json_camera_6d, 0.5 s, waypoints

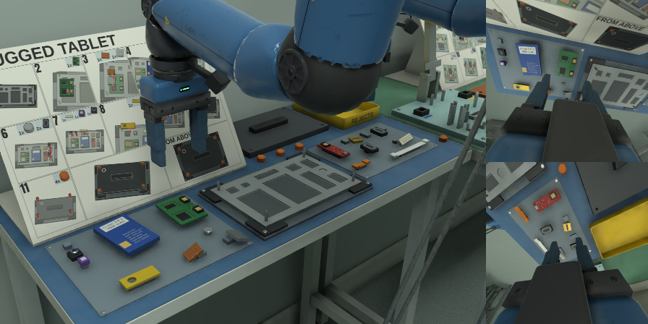R 245 -144 1112, 0 89 45, -37 -42 83, 34. L -100 -19 846, 0 89 45, 77 -29 57, 64. Base. Camera 487, 0 -89 -45
{"right": {"position": [0.245, -0.144, 1.112], "rotation": [-0.929, 0.166, -0.331, -0.370, -0.420, 0.829], "gripper": 0.034}, "left": {"position": [-0.100, -0.019, 0.846], "rotation": [-0.636, -0.350, 0.688, 0.772, -0.285, 0.568], "gripper": 0.064}, "base": [0.000, 0.000, 0.000]}

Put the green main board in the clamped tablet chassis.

{"right": {"position": [0.244, -0.074, 1.148], "rotation": [-0.929, 0.166, -0.330, -0.370, -0.420, 0.829], "gripper": 0.034}, "left": {"position": [-0.102, 0.059, 0.884], "rotation": [-0.636, -0.351, 0.688, 0.772, -0.285, 0.568], "gripper": 0.064}, "base": [0.000, 0.000, 0.000]}
